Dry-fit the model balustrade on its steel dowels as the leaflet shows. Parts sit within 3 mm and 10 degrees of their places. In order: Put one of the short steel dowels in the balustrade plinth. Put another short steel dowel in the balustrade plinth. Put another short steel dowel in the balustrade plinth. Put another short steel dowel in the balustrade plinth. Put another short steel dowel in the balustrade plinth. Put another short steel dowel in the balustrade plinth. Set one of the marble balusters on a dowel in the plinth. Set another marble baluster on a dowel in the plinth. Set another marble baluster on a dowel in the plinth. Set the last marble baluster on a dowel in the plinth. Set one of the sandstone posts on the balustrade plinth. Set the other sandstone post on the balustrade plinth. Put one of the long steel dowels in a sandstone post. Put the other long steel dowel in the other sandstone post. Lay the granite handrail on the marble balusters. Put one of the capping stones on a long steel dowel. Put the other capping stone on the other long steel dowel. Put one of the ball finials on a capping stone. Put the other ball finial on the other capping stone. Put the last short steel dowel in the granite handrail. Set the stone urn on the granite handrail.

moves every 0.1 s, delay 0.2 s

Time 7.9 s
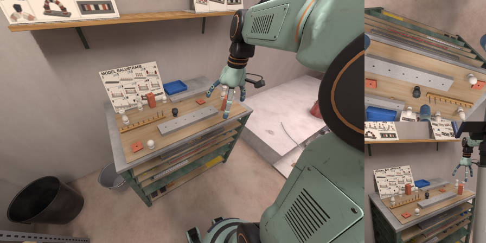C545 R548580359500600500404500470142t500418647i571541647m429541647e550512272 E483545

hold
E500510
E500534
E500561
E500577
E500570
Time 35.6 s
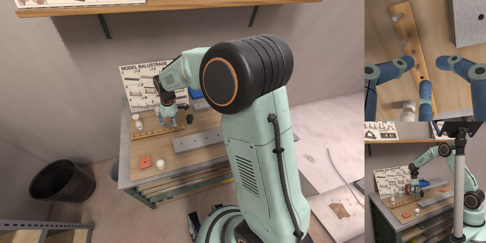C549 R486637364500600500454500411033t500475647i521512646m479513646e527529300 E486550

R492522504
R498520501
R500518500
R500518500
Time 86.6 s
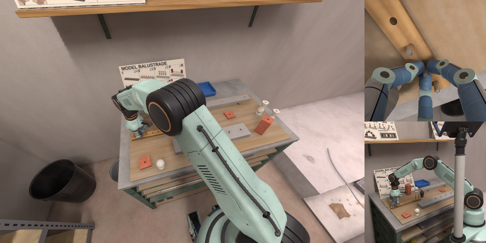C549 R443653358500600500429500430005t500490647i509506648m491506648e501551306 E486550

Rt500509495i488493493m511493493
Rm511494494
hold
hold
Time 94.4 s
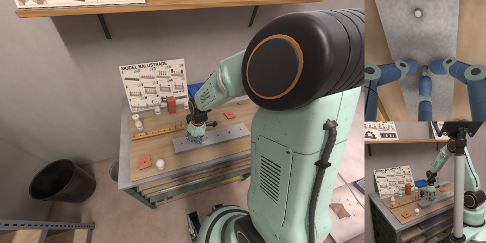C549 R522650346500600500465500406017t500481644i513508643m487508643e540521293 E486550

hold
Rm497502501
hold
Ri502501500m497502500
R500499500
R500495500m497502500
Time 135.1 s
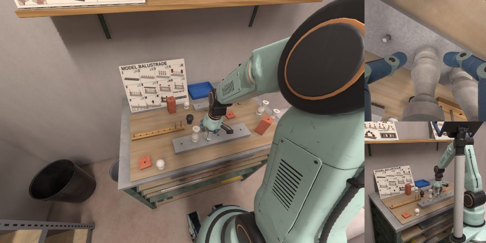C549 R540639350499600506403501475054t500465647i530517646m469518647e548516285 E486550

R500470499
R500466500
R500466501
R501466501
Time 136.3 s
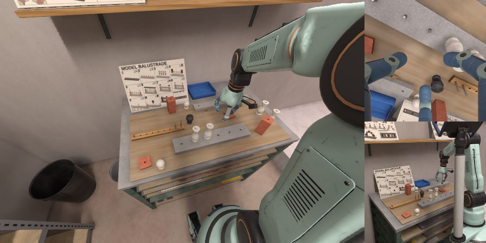C549 R557611359499600505403501477054t500465647i530517646m469518647e552512276 E486550

R544504525500502499500
R544504526501502499500
R544504525501502499500
R545503524500502498500
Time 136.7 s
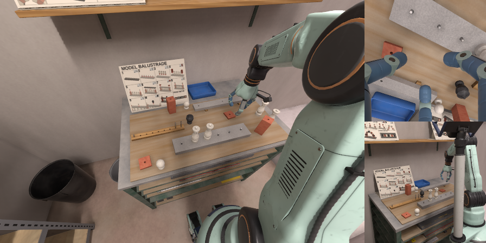C549 R579613372500600505402501480054t500465647i530517646m469518647e559518290 E486550

R547503525500502498500
R547503526500502499500
R546505525500502499500
R544506525501503499500
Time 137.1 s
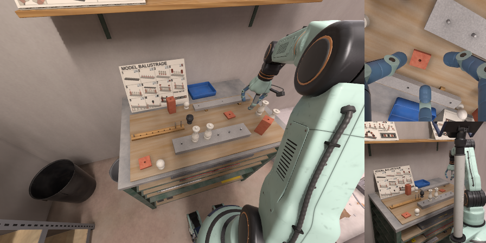C549 R597614381501600504402502483054t500465647i530517646m469518647e566524299 E486550

R543508526
R543510527501502499500
R543511527
R542512526500502500500
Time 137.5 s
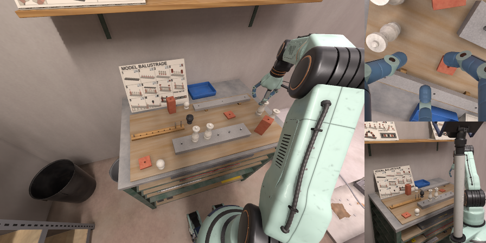C549 R618617394502600504401502486054t500465647i530517646m469518647e580540314 E486550

R533518521
R523524515
R510525508500501500500
R502525502
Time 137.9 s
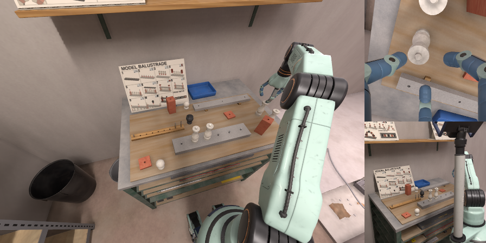C549 R633625402501600503401502488054t500465647i530517646m469518647e590559324 E486550

R500524500499500500500
R500525499
R500526500499500501500
R500526499
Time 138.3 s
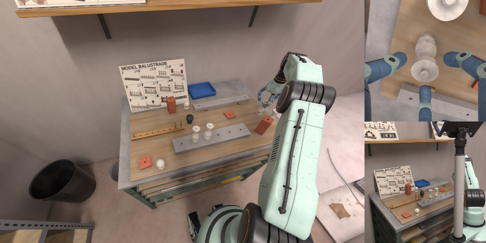C549 R634636403501600502401501488054t500465647i530517646m469518647e592564326 E486550

R500525499499500500500
R500522499499500500500
R500518500
R500512501
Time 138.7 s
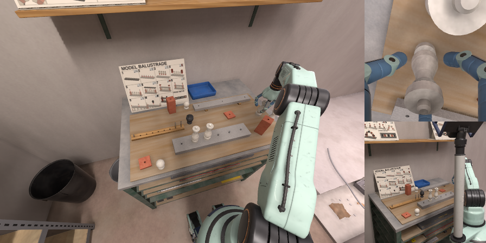C549 R633645403500600501401500488054t500465647i530517646m469518647e592567327 E486550

R500505501500500500500
hold
hold
Rt500505500i496498500m504497500
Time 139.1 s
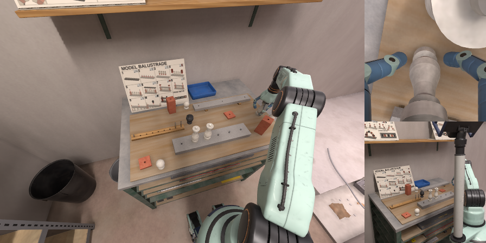C549 R634650403500600500401500489054t500465647i530517646m469518647e593570328 E486550

hold
Rt500505500i496498500m504497500
Rt500505500i496498500m505498500
Rt500505500i496498500m505498500
Rt500505500i496498500m505498500
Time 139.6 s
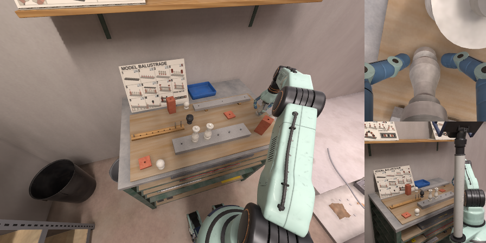C549 R634650403500600500401500489046t500470647i527516646m473515647e593570328 E486550

Rt500500499i496497500m504497500
R499501500t500499499i499499500m500499500
Rt500505498i496498498m504497498
Rt500510498i493496497m508496497
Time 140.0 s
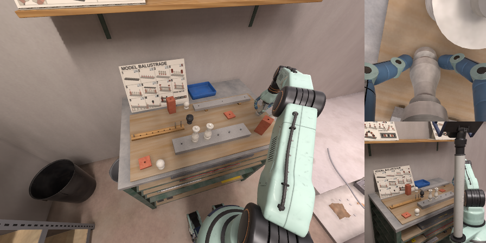C549 R634650403500600500401500489038t500472647i523514647m477513647e593570328 E486550

Rt500512497i491495496m511495495
Rm511494496
Rt500509497i491494496
hold
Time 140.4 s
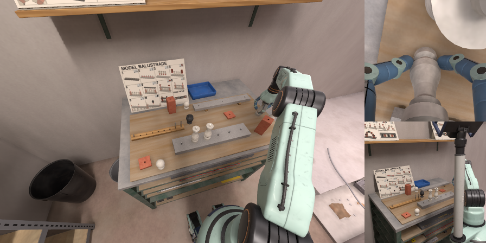C549 R633650403500600500401500489036t500474647i522513646m478514646e593570328 E486550

Rm509493496
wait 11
R500496500
R500492500
R499486499
R496481498
R488478495
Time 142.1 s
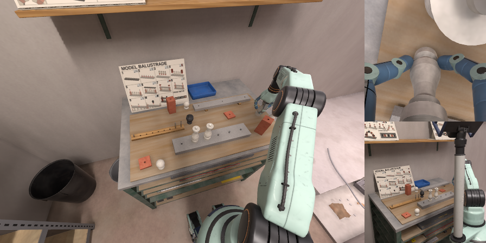C549 R633649403500600500401500489036t500474647i522513646m478513647e593569327 E486550

R480477490
R471475486
R465474484m509492495
R462474484
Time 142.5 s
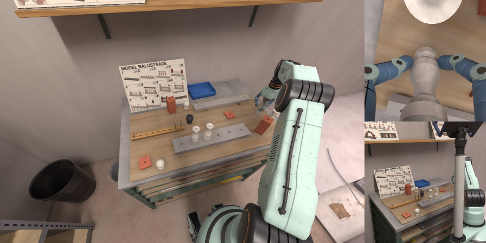C549 R628640400500600500401500488036t500474647i522513646m478513647e589560325 E486550

R461474483
R460476480499499501500
R460479477499498501500
R458485475499497500500
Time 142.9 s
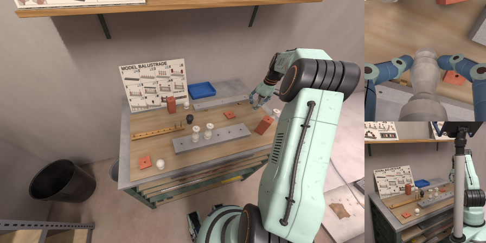C549 R613629393500600501401501489036t500474647i522513646m478513646e578542317 E486550

R457490473499497500500
R457493472499497501500
R458495472500496501500
R457496473500496500500
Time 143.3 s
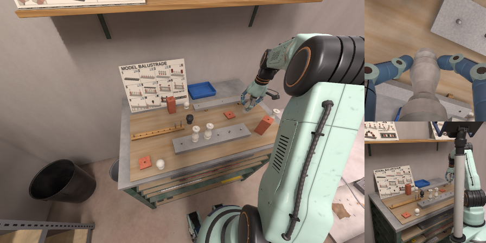C549 R594623383501600500401501485036t500474647i522513646m478513646e567529306 E486550

R455496473499496500500
R456497473499497501500
R459500472499497501500
R462503471499497501500
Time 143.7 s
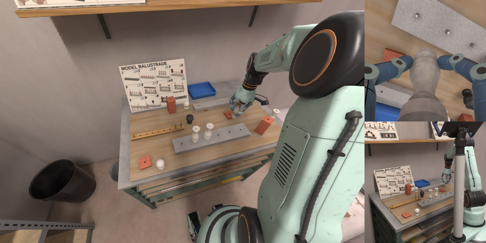C549 R575621371501600501402501479035t500474647i522513646m478513646e559520294 E486550

R467506473
R477513481500499500500
R487519489500499500500
R495520496
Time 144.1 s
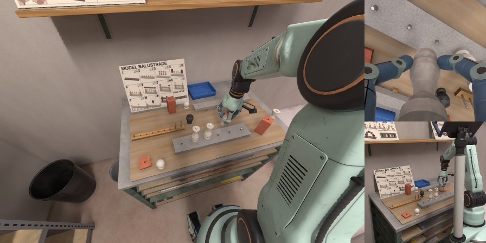C549 R559623359500600500403500476035t500474647i522513646m478513646e553515284 E486550

R499520498
R501519499
R501518500
R500514500
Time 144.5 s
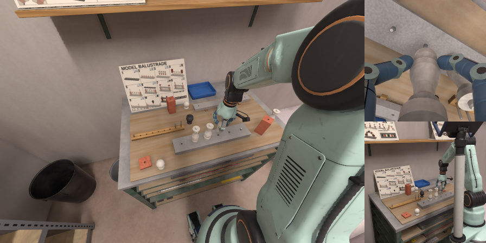C549 R555632355500600500403500475035t500474647i522513646m478513646e552517287 E486550

R500509500
R500504500
hold
hold
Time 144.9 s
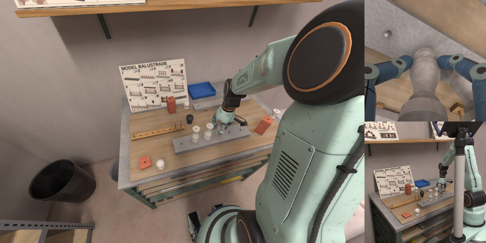C549 R555638355500600500403500475035t500474647i522513646m478513646e552518290 E486550

Ri491494496m508493496
R500499499500500499500
R499499499
R499499499499500498500
hold
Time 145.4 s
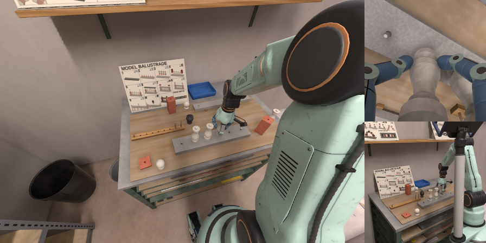C549 R555638355501600500403501475035t500474647i522513646m478512646e552518290 E486550

hold
R500500500500500499500
R499501500500500498500
R499502500
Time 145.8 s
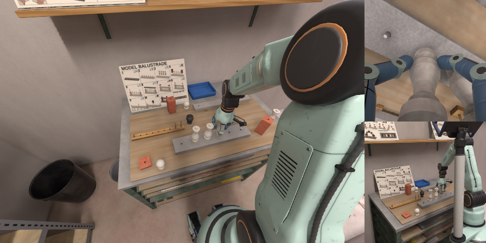C549 R555638355503600499403503475035t500474647i522513646m478512646e552518290 E486550

R500503500
R500503500
R500504500
R500504500
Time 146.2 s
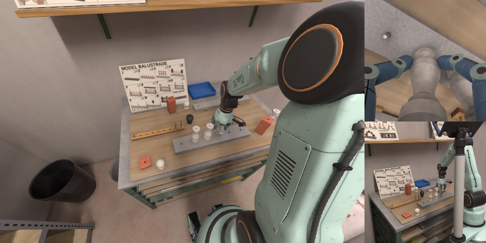C549 R555639355504600499403504475035t500474647i522513646m478512646e552519291 E486550

hold
hold
hold
R500500500
R500502500
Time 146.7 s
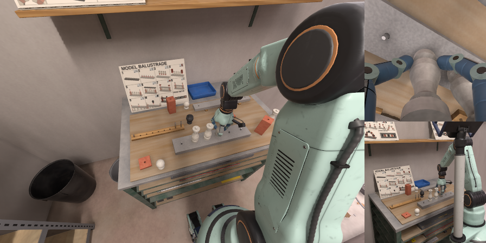C549 R555640355504600499403504475035t500474647i522513646m478511646e552519292 E486550

R500504500
R500504500i492494497m509495497
R500503500
R500503501
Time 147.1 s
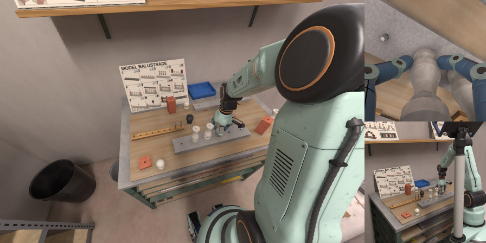C549 R555642355504600499403504475035t500474647i522513646m478512646e552520293 E486550

hold
hold
hold
Rt500505498i495497498m504497498
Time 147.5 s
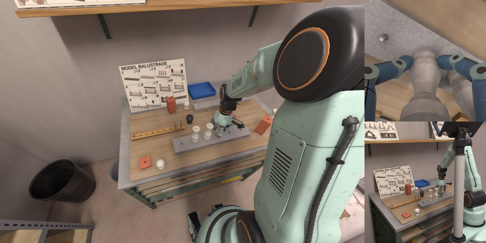C549 R555643355504600499403504475035t500474647i523512646m478512646e552520293 E486550

Rt500501500i499500500m501500500
Rt500498500i502501500m498501500
Rt500496500i504502500m496502500
Rt500491500i508504500m492504500
Ri506504501m493505500
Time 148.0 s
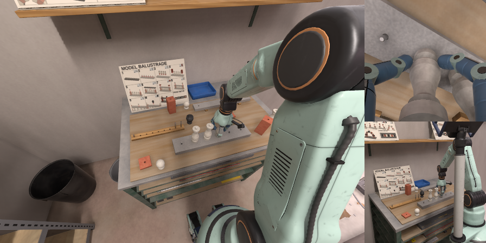C549 R555643355504600499403504475039t500472647i524513646m477513647e552520293 E486550

Rt500495500m495503500
Ri501501500
hold
Rt500501500
hold
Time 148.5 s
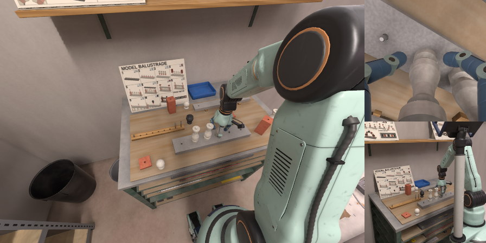C549 R555643355504600499403504475054t500465647i530517646m469517647e552520293 E486550

hold
R500497499
R499492499
R500483500
R500476501
R500471501
R500468501
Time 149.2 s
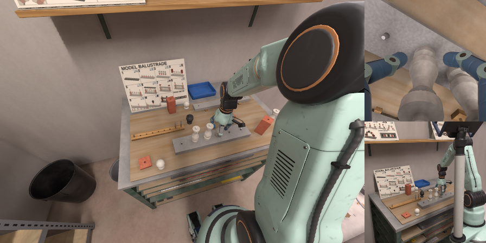C549 R555639355504600499403504475054t500465647i530517646m469517647e552519291 E486550

R500467500
R500466499
R502467500
R508469503
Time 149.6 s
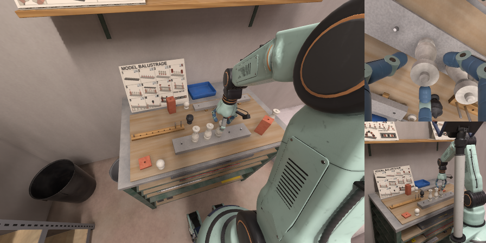C549 R555623355504600499403504475054t500465647i530517646m469517647e552514281 E486550

R523479508
R538492513499500501500
R546500516
R548503517500500501500
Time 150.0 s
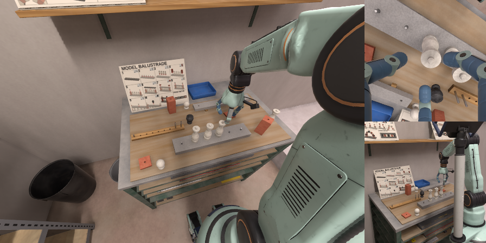C549 R562612358504600499403504475054t500465647i530517646m469517647e554514281 E486550

R547504517
R546504517501500500500
R547503517501500500500
R548503516501500500500
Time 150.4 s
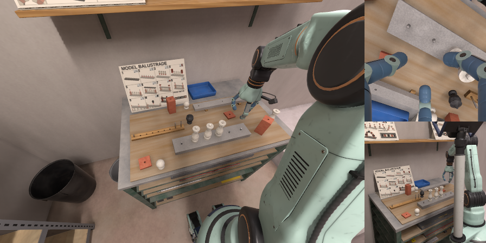C549 R580613364502600499403501475054t500465647i530517646m469517647e558517287 E486550

R548505516
R547506516501499500500
R547505516
R546505516500498500500
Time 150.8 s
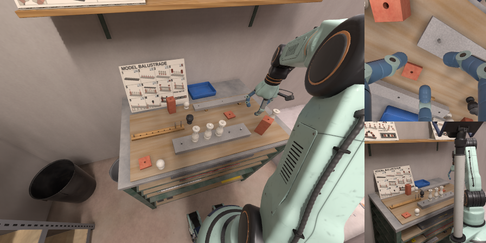C549 R603615372501600499403500474054t500465647i530517646m469517647e570525299 E486550

R546506516500496500500
R547507516501495500500
R546508514501495500500
R542511512501495499500
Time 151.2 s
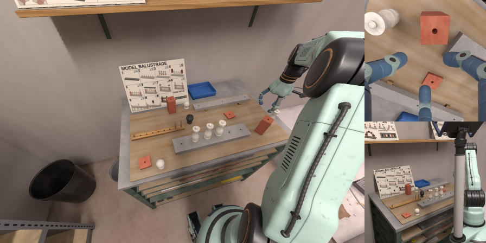C549 R624617379499600499405499470054t500465647i530517646m469517647e582535308 E486550

R531517510501496499500
R519522506500497499500
R508525503
R502525500
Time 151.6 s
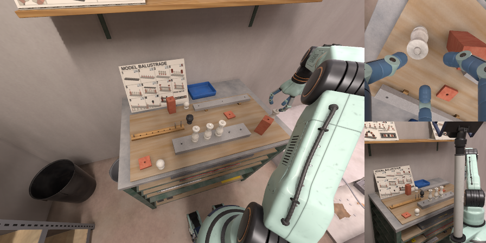C549 R639623384499600500407499464054t500465647i530517646m469517647e591546314 E486550

R500526499
R500525500
R500525500
R500525500
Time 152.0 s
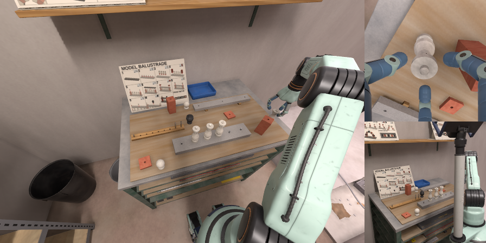C549 R641633384500600500407500463054t500465647i530517646m469517647e593548315 E486550

R500524500
R500521500
R500517499
R500511500
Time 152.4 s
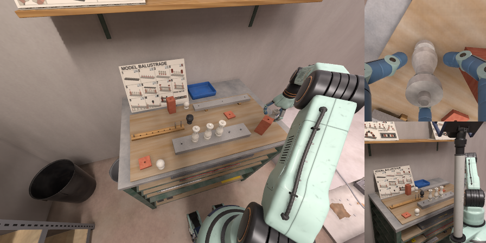C549 R641644384500600500407500463054t500465647i530517646m469517647e594552317 E486550

R500506500
hold
hold
hold
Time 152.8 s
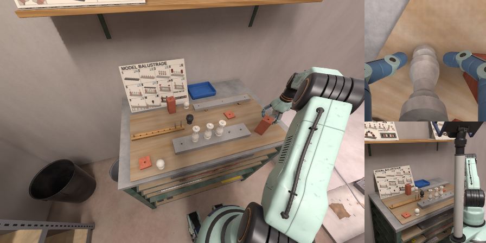C549 R641649384500600500407500463054t500465647i530517646m469517647e594554318 E486550

R502499500
R503500500
hold
hold
hold
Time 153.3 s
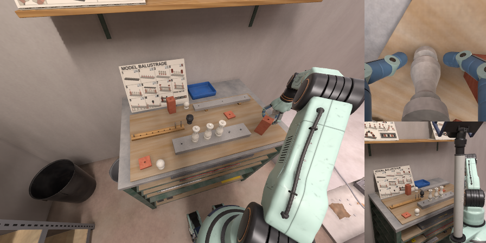C549 R642649384500600500407500463054t500465647i530517646m469517647e595554318 E486550

Rt500506500i496498500m504498500
hold
Rt500506500i496498500m504498500
Rt500506500i496498500m504498500
Rt500506500i496498500m504498500
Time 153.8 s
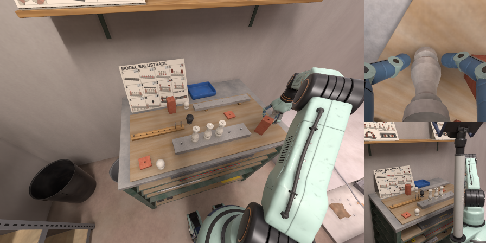C549 R642649384500600500407500463046t500471647i527516646m472516647e595554318 E486550

Rt500506500i496498500m504498500
Rt500501499i496498500m504498500
R500500499t500500499i501500500m504498500
Rt500505498i498498499m502499499
Rt500509497i494496497m506497497
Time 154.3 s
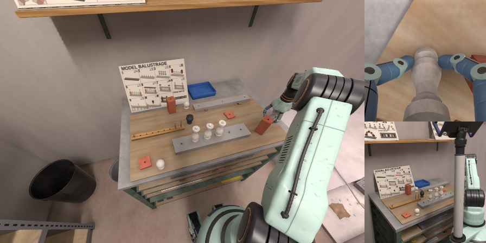C549 R642649384500600500407500463037t500474647i523514647m477513647e595554318 E486550

R500500500i492496497m507496497
hold
Rt500507498
Rm507495497
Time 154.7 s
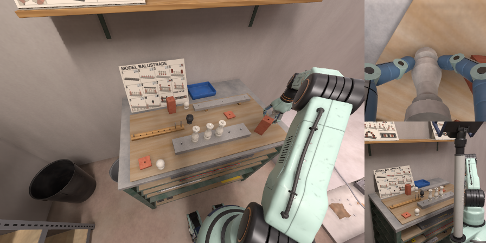C549 R642649384500600500407500463035t500477646i523513646m477513646e595554318 E486550

Ri493495498
hold
Rt500508497i493495497m508495497
Ri492495497
hold
Rm508494497
hold
Rm509494496
Ri491494496
Rt500509497
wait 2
R500497500t500513495i486491494m514491494
R500493500t500514495i484491493m516490493
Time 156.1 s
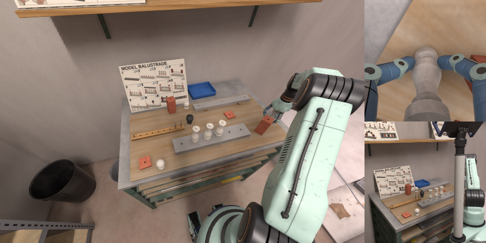C549 R642649384500600500407500463034t500477647i522513646m477513646e595554318 E486550

R500488500t500514494m516490492
R500484500i485490492
R500479500
R501476501
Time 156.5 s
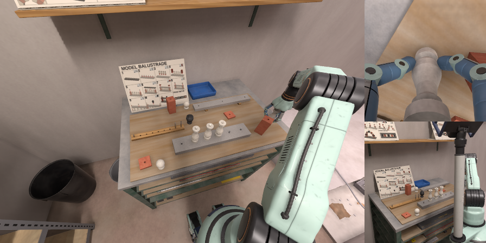C549 R642646384500600500407500463034t500477647i522514646m478513646e594553317 E486550

R500472501
R499466502
R499458502
R497455500
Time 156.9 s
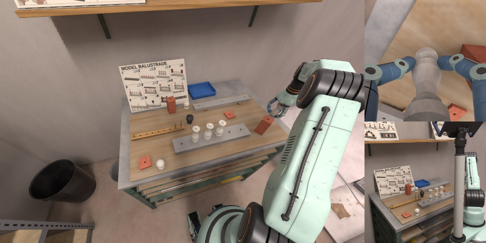C549 R642635384500600500407500463033t500477647i522513646m478513646e593550316 E486550

R485462495500501501500
R471471491
R460485486500502500500
R456496483500502500500
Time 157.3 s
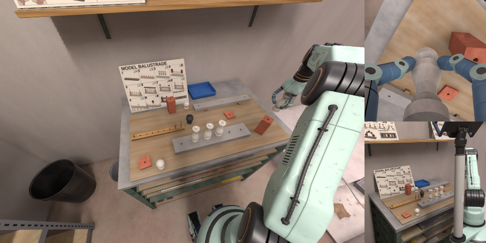C549 R635617382500600500407500464033t500477647i522513646m478513646e587540311 E486550

R454500483499502500500
R454500483499503500500
R454501483
R452501482500502501500
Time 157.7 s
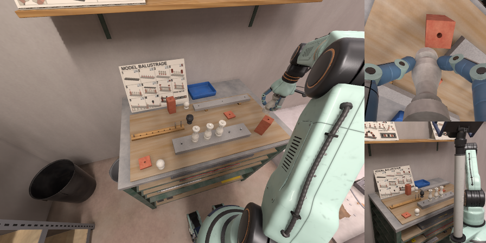C549 R618616376500600500406500467033t500477647i522513646m478513646e578531304 E486550

R452501482500503501500
R454501483
R454501483499502501500
R455502484499502501500
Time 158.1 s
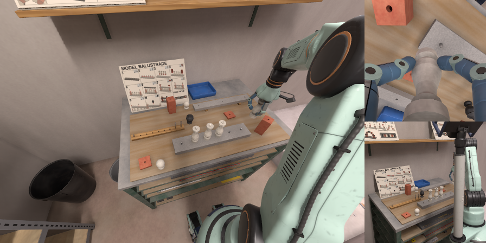C549 R597617369500600500404500471033t500477647i522513646m478513646e567522295 E486550

R458502485500502500500
R464502487500502500500
R474509491
R485517495500501501500
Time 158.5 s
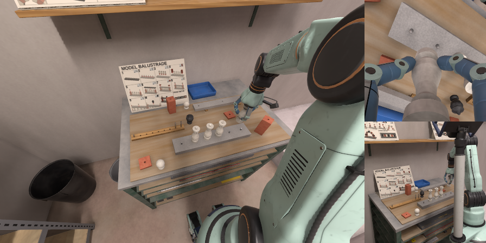C549 R577618361501600500404501474033t500477647i522513646m478513646e558516286 E486550

R494520498
R498520499
R500519500
R500518501
